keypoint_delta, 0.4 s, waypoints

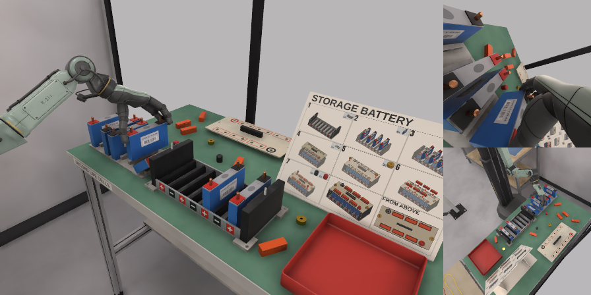R -236 441 876, 41 86 -32, 63 -1 78, 115, tips 21 -24 141, 29 138 142, 6 137 143, -16 131 143. Base. Camera 1414, 1 49 87, 100 -2 0

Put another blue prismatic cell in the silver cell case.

R500434501t497526507i498472508m500486502 B500500500
